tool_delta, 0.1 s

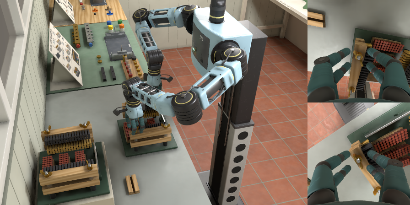R -7 964 1375, 0 100 0, -26 0 -96, 35, tips 18 -25 131, 19 26 131, -19 26 131, -19 -26 131. L -93 963 1129, 0 100 0, -40 0 92, 34, tips 19 25 131, 19 -25 131, -19 -26 131, -19 26 131. Base. Camera 1115, -1 59 81, 100 1 0

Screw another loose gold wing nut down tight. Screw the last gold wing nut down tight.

R500499500500500484500i500500500m500500500r500500500 L499504499500501484501i500499500m500500500r500500500 B500500500
